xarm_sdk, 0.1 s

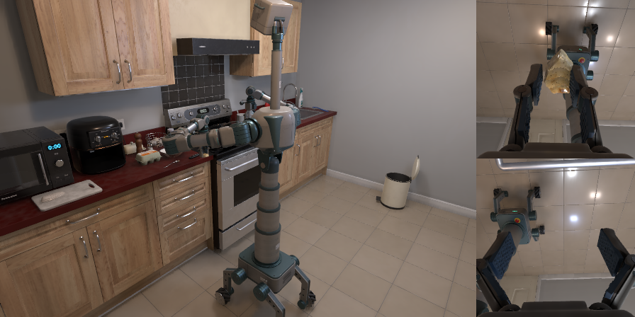R 478 -382 1163, 0 0 -100, 0 -100 0, 96. L 411 140 1050, 0 0 -100, 0 -100 0, 32. Base. Camera -854 1194 1649, 63 -68 -36, -73 -68 0
right.set_servo_cartesian([477.8, -382.4, 1162.9, 179.9, 0.1, 0.0])
right.set_gripper_position(850)
left.set_servo_cartesian([411.4, 140.0, 1049.9, -179.8, 0.2, 0.0])
left.set_gripper_position(280)
base.move(0.0, 0.0, 0.0)

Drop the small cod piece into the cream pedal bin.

right.set_servo_cartesian([477.9, -382.9, 1162.7, 179.9, 0.1, 0.0])
left.set_servo_cartesian([411.5, 139.4, 1050.0, -179.9, 0.2, 0.0])
left.set_gripper_position(278)
base.move(-17.7, -64.0, -0.1)
